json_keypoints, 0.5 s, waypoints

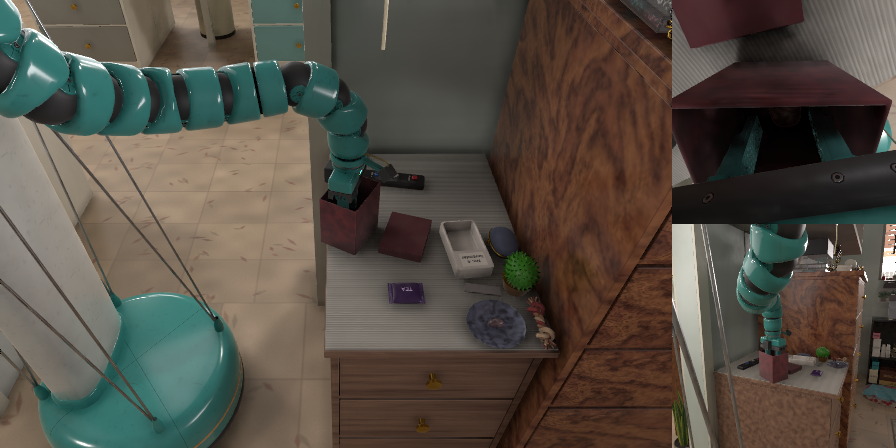R 585 32 724, 0 0 -100, -30 -95 0, 48. Camera 566 -733 1406, -1 73 -69, 100 0 -1
{"arm": {"points": [585.1, 31.4, 844.3, 595.3, 64.2, 724.3, 574.7, -0.8, 724.2]}}

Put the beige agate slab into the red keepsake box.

{"arm": {"points": [587.4, 32.0, 940.4, 603.4, 83.6, 820.4, 570.9, -19.4, 820.5]}}
